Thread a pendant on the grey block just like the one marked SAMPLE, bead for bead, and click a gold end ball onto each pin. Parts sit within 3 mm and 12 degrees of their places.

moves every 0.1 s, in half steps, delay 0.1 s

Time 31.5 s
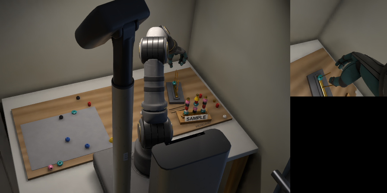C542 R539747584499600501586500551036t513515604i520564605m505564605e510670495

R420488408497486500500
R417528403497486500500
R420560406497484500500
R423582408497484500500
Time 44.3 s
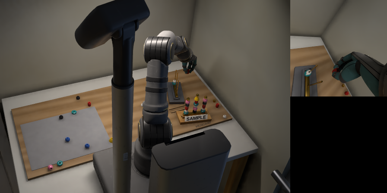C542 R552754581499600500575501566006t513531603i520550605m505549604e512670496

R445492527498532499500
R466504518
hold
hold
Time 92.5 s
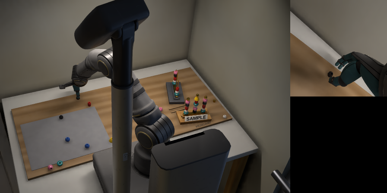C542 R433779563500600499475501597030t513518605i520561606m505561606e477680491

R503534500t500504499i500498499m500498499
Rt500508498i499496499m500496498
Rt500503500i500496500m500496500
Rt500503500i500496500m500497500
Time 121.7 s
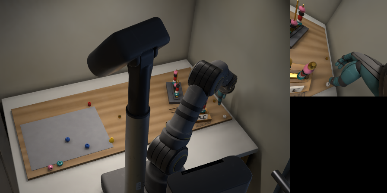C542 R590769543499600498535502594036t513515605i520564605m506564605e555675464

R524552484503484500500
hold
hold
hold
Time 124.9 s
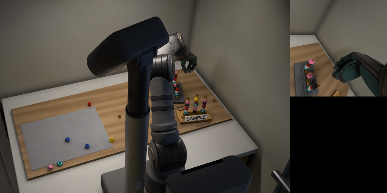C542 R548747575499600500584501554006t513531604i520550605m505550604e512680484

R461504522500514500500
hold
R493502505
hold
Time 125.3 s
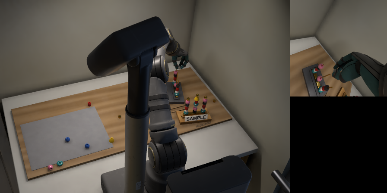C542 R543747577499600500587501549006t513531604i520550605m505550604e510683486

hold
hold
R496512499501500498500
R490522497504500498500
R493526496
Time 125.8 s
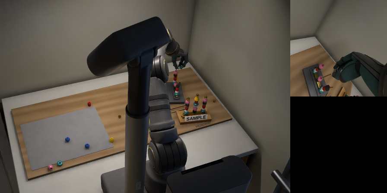C542 R542748577500600500587500549006t513531604i520550605m505550604e509683486

R498522499
R507516498
R508514499
R508512499
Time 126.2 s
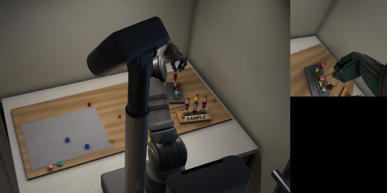C542 R542751577500600502587499549006t513531604i520550605m505550604e509684486

R506514500
R504526501
R502542501
R499560502
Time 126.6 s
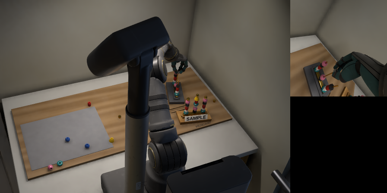C542 R543755577500600502587499549006t513531604i520550605m505550604e509685487

R497570500
R497568500
R498560499
R498540499
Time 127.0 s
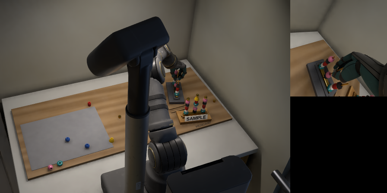C542 R542765577500600501587499549006t513531604i520550605m505550604e507689490

R500522500
hold
hold
hold
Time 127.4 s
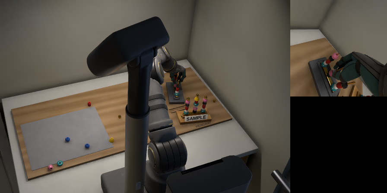C542 R542768577500600502587499549006t513531604i520550605m505550604e507690491

R500500500
Rt501508497i499496499m500497499
R500498500t500503499i500499500m500499500
R500492500t500499500i500501500m500501500
R500472500t500499500i500501500m500501500
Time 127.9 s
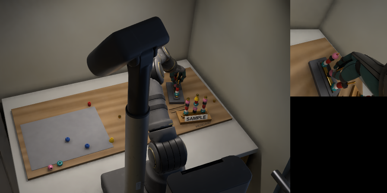C542 R542768577500600502587499549008t513530604i520551605m505551605e507690490

R500448500t500498500i500502500m500502500
R500418500t500498500i500502500m500502500
R500398500t500493500i500506500m500506500
R495394496498498499500t500488500i500511500m500511500
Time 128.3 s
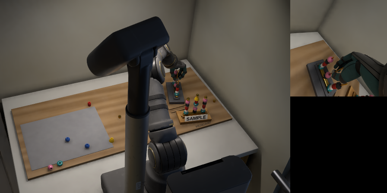C542 R542758577500600502587499549014t513527604i520554605m505554605e508686488

R486404486498494499500t500486500i500512500m500513500
R461434462498484499500i500509500
R437466439500474500500t500494500
R413498416500464500500
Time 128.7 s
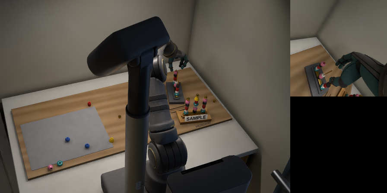C542 R538746573501600502584499554039t513514604i520566605m505566605e507678481

R399518402500458500500
R392530396497454500500
R389534393497452500500
R386534390497452500500
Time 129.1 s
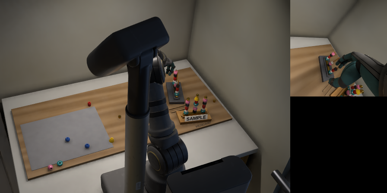C542 R522749558501600502570498572041t512513604i520566605m505566605e506669466

R384534389497452500500
R385532388497452500500
R387532389497452500500
R390532391497452500500
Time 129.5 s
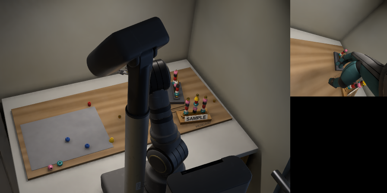C542 R504754541501600502549498587041t512513604i520566605m505566605e510664453

R390532394499452502500
R391534397499452502500
R389536399499452502500
R391534397497452500500
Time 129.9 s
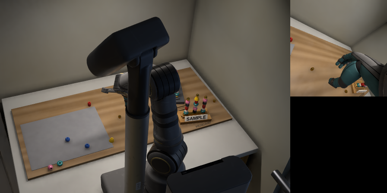C542 R487759525500600502526498597041t512513604i520566605m505566605e514662447

R391532397497452500500
R392528396497452500500
R390528394497452500500
R389528393497452500500
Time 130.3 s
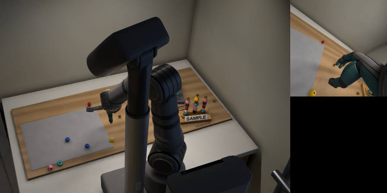C542 R470764510500600501501499600041t512513604i520566605m505566605e513662445

R389530393497452500500
R387532395499452502500
R387534395499452502500
R389534396499452502500
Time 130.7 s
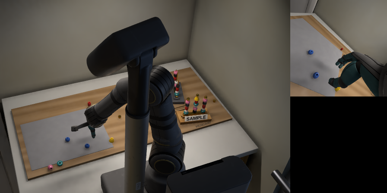C542 R453769494500600501476500597041t512513604i520566605m505566605e507663443

R392532396499454502500
R393530397497454500500
R399530402497456500500
R418532420497464500500
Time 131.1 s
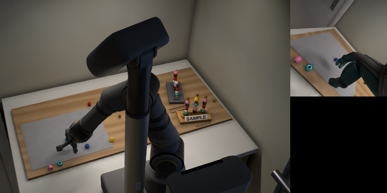C542 R436774478501600500453500588041t512513604i520566605m505566605e498665441

R443532444499476502500
R469524469499486502500
hold
R495504496
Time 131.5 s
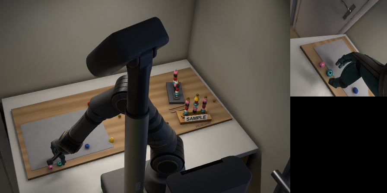C542 R429778471501600500444501583041t512513604i520566605m505566605e492668440

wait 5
R502498504
hold
hold
hold
R500522506t500503500i500497500m500498500
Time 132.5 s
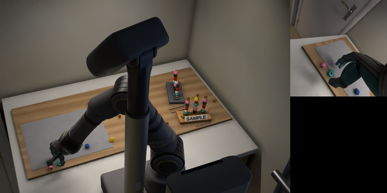C542 R428778471500600499443501582041t512513604i520566605m505566605e492668440

R499542507t500509500i500492500m500492500
R499546507t500512500i500488500m500488500
R499534504i500490500m500489500
R500516503t500502500i500499500m500499500
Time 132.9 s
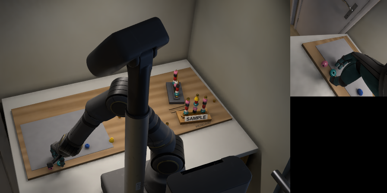C542 R428783471500600500443501582023t513522604i520557605m505558605e487671440

Rt501507499i499497499m500498499
Rt501512497i499494498m500495498
Rt501512497
hold
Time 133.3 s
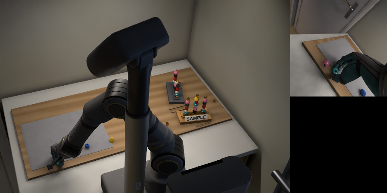C542 R428784472500600500444500583013t513528603i520554605m505553604e487671440

Ri499493498
R503502500t501509497
R504500501
R509484505i499493499m500497499
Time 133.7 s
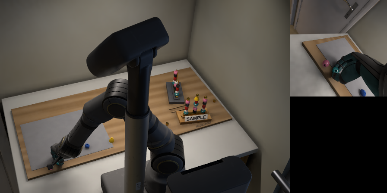C542 R428784472500600500444500583012t513529603i520554604m505552604e487671440

R517466514500504500500
R541456538500516500500
R566454564500528500500t500504499
R592458586500538500500t499490503i501505501m500503502
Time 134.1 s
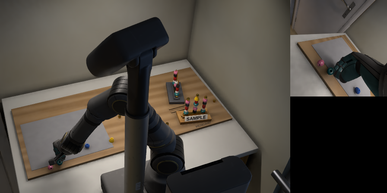C542 R433779476500600500448500586000t514536601i519547604m505550603e492668441

R606460597500542500500t499489504i501505502
R612462603500546500500
R615464605500546500500
R616466608498548499500
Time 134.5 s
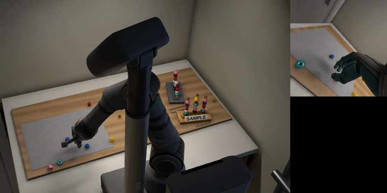C542 R449773491499600500469500595014t513526604i520552606m505553605e502664444

R616468608498548499500
R616470608500548497500
R616470608501548498500
R616470608501548498500
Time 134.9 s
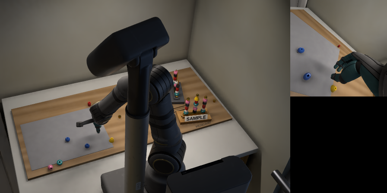C542 R466768507500600499494501600014t513525605i520552606m505553605e509662446

R613468608500548500500
R613466608500548500500
R614466610500548500500
R617468607501548498500
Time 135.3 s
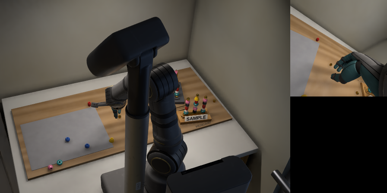C542 R483763523499600499519501598014t513525605i520552606m505553605e512662449

R618468605501548498500
R617468604501548498500
R614466604500546500500
R613464605500546500500
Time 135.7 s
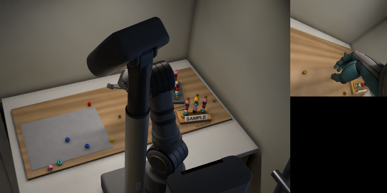C542 R501758539500600499543501590014t513525605i520552606m505553605e510664454

R613464605500546500500
R614466607501548498500
R617468607501548498500
R617470607501548498500
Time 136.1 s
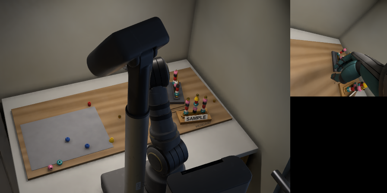C542 R518753555500600499564501577014t513525605i520552606m505553605e507668465

R614474607502548501500
R609474603502546501500
R602478596502542501500
R582484577501534498500
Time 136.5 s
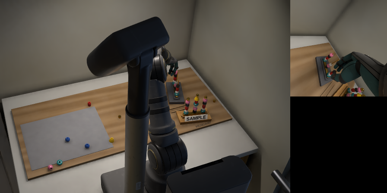C542 R535749570499600499581501558014t513525605i520552606m505553605e509677479

R559490555501524498500
R533496533
R517498517
hold
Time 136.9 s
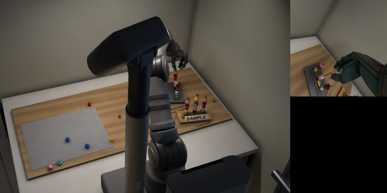C542 R543748577499600499587501550014t513525605i520552606m505553605e511683486

hold
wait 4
R498498499
hold
hold
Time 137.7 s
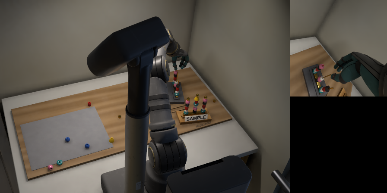C542 R543748578499600500587501550014t513525605i520552606m505553605e511683486

hold
hold
R492492491500498500500t500495500i500505500m500505500
R480486478500494500500t500490500i500511500m500511500
R454488456502484501500t500490500i500511500
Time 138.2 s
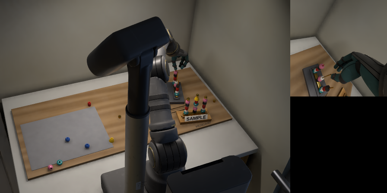C542 R542747577500600500587501550019t513523605i520555606m505555605e510682485

R431498433503474500500m500507500
R408512414503464500500
R395522404501460498500
R391526397501456498500
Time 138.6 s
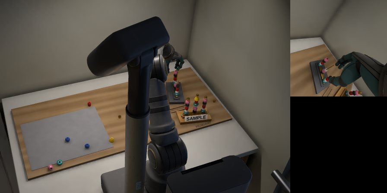C542 R532747568500600502579499561036t513515605i520564606m506564605e507673473

R389528396501456498500
R389528393503456500500
R387528395503456500500
R390530394503456500500
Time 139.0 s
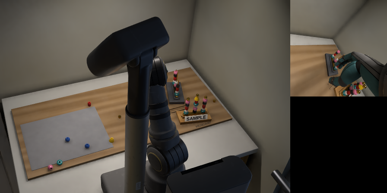C542 R515751552501600504563497578037t513515605i520564606m506564605e508666459

R390534394501456498500
R392536396501456498500
R390536394501456498500
R386534393503454500500
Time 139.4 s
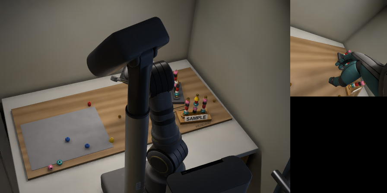C542 R498756536501600505543495590037t513515605i520564606m506564605e511663450

R384532392503454500500
R383530391503456500500
R384530392501456498500
R386530393501456498500
